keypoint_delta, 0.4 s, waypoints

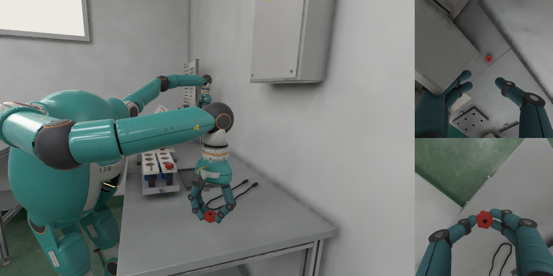R 16 296 475, -3 100 3, -89 -4 45, 21, tips 0 -20 145, 12 18 146, -12 19 146. L -20 178 1473, -5 100 3, 89 6 -45, 41, tips 0 29 145, 12 -30 146, -12 -28 146. Base. Camera 390, 1 22 98, 100 -2 0

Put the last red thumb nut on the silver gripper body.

R502500501486499506512501493t500515495i500489497m500487495 L501593504498498500506500497t500500500i500502501m500500500 B500500500
